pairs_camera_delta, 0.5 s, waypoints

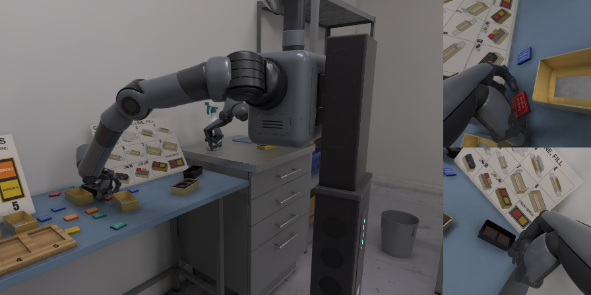R -42 -6 1367, 2 98 21, -89 -8 45, 0, tips 23 44 80, 23 47 124, 6 44 75, -13 40 67. L -445 194 1154, -16 95 27, -21 24 -95, 29, tips 17 -15 108, 27 -78 109, 6 -44 75, -13 -40 67. Base. Camera 1229, -2 -98 -21

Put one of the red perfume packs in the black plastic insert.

R: position x=+0 y=+0 z=+1 rotation rx=+0.0 ry=+0.8 rz=+0.0 thumb thumb_x=+0 thumb_y=+0 thumb_z=+0 index index_x=+0 index_y=-1 index_z=+0 middle middle_x=+0 middle_y=+0 middle_z=+0 ring ring_x=+0 ring_y=+0 ring_z=+1 | L: position x=+0 y=+7 z=+4 rotation rx=+0.1 ry=+0.0 rz=+0.0 grip=-3 thumb thumb_x=+0 thumb_y=-3 thumb_z=+0 index index_x=+0 index_y=+3 index_z=+0 middle middle_x=+0 middle_y=+0 middle_z=-1 ring ring_x=+0 ring_y=+0 ring_z=+0 | base forward=+0 left=+0 turn_left=+0.0
